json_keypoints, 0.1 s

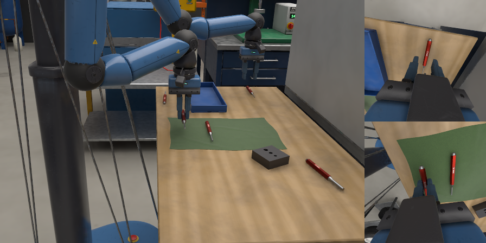R 283 -47 55, 0 0 -100, 100 3 0, 13. L 571 377 69, 1 0 -100, 100 4 1, 36. Base. Camera 256 -1081 460, 2 92 -38, 100 -1 2
{"right": {"points": [282.6, -47.1, 174.8, 266.2, -47.7, 54.8, 299.0, -46.6, 54.8]}, "left": {"points": [570.7, 376.3, 188.8, 599.2, 377.8, 68.9, 543.4, 375.8, 68.6]}, "base": [0.0, 0.0, 0.000]}

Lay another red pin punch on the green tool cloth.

{"right": {"points": [281.7, -47.2, 168.6, 271.8, -47.6, 48.6, 291.8, -46.9, 48.6]}, "left": {"points": [573.0, 374.6, 180.4, 601.6, 376.2, 60.6, 545.9, 374.2, 60.3]}, "base": [-0.1, 0.1, 0.000]}
